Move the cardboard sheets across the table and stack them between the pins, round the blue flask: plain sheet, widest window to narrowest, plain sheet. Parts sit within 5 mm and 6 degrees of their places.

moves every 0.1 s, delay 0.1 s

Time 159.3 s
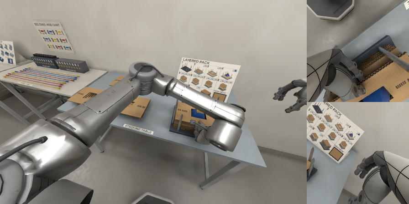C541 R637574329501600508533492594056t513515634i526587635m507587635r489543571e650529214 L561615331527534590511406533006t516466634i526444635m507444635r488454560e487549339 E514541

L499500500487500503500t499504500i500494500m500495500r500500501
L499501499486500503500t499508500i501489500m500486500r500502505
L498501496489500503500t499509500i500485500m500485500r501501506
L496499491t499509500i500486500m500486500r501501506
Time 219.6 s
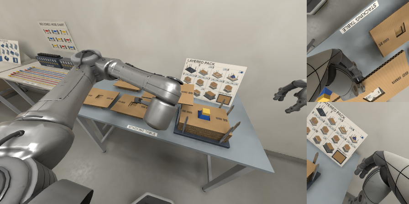C541 R637574329501600508533492594056t513515634i526587635m507587635r489543571e651529214 L518585346530506595503400505002t517462634i525443635m507444634r489453560e438541348 E514541

L551501480500500500500t496478491e568479489
L551501480t496478491e563482485
L550501480t496477490i498507497e557489483
L550500480500501499500t496477490e552499482
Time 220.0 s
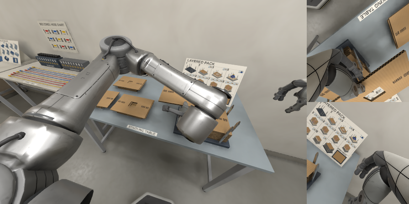C541 R637574329501600508533492594056t513515634i526587635m507587635r489543571e650529214 L540586337530505595503400505002t516462634i526444635m507444634r489453560e468529343 E514541

L551501479t496477490e550504480
L547501480t496477491e546493476
L541500483t496478491e539491476
L528499488501501500500t495477491e526498484
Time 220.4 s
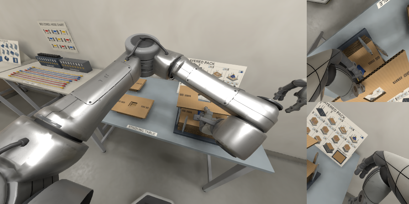C541 R637574329501600508533492594056t513515634i526587635m507587635r489543571e650529214 L561586329530505595502400504002t517462634i525444635m507444634r489453560e490527334 E514541

L512499495t495477491
Lt495477491
Lt495477491
L498499499t495477491m499506498
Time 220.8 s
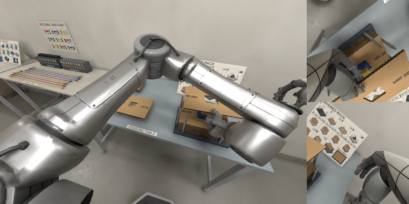C541 R636574329501600508533492594056t513515634i526587635m507587635r489543571e650529214 L566587327530505595503400504002t517462634i525444635m507444634r489453560e497527330 E514541

Lt495477491
Lt495477491
Lt495478491m499507497
Lt494478491
